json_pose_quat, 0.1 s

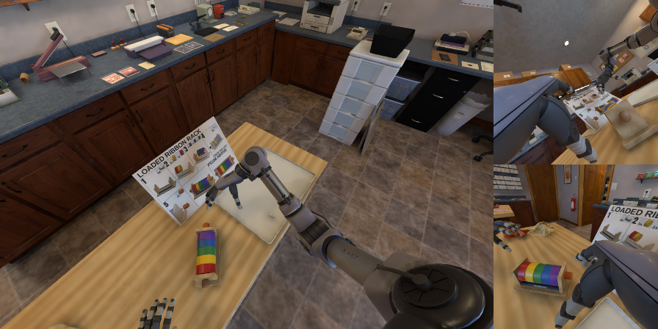R 499 -192 162, -38 44 -82, 69 72 7, 96, tips 15 -12 123, 26 104 125, 5 106 125, -16 106 122, -40 102 103. L 343 124 127, 64 -56 -53, -40 35 -85, 96, tips 15 12 123, 26 -105 124, 5 -106 125, -16 -106 122, -39 -101 104. Base. Head -42 52. Camera 216 -50 806, 46 -41 -79, -67 -74 0
{"right": {"position": [0.499, -0.192, 0.162], "rotation": [0.267, -0.343, -0.890, -0.142], "gripper": 0.096, "thumb": [0.015, -0.012, 0.123], "index": [0.026, 0.104, 0.125], "middle": [0.005, 0.106, 0.125], "ring": [-0.016, 0.106, 0.122], "little": [-0.040, 0.102, 0.103]}, "left": {"position": [0.343, 0.124, 0.127], "rotation": [0.199, -0.361, 0.797, -0.442], "gripper": 0.096, "thumb": [0.015, 0.012, 0.123], "index": [0.026, -0.105, 0.124], "middle": [0.005, -0.106, 0.125], "ring": [-0.016, -0.106, 0.122], "little": [-0.039, -0.101, 0.104]}, "base": [0.000, 0.000, 0.000], "head": [-0.733, 0.908]}

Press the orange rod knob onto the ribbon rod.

{"right": {"position": [0.487, -0.212, 0.175], "rotation": [0.248, -0.362, -0.889, -0.131], "thumb": [0.015, -0.012, 0.124], "index": [0.026, 0.105, 0.125], "middle": [0.005, 0.106, 0.126], "ring": [-0.017, 0.106, 0.122], "little": [-0.039, 0.102, 0.104]}, "left": {"position": [0.351, 0.142, 0.134], "rotation": [0.201, -0.362, 0.796, -0.442], "index": [0.026, -0.106, 0.124], "little": [-0.039, -0.102, 0.103]}}
